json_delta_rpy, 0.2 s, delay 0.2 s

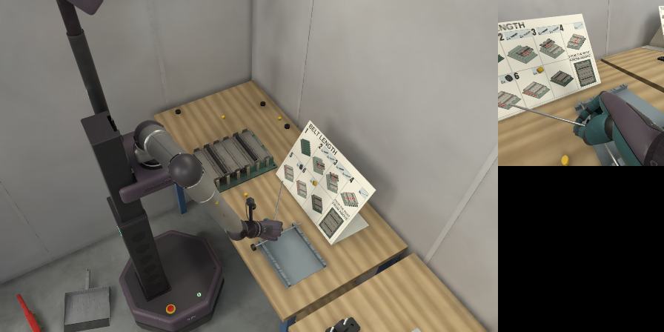R 383 -358 66, 44 51 -74, 76 -65 1, 0, tips 15 39 124, 17 54 126, 6 44 66, -10 41 59, -22 40 54. Base. Camera -173 -1131 1488, 32 57 -75, 87 -49 1

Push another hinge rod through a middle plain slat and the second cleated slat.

{"arm": {"position": {"x": 20.8, "y": 18.3, "z": -1.8}, "rotation": {"roll": -0.1, "pitch": 0.7, "yaw": 10.3}, "grip": 0.01}}
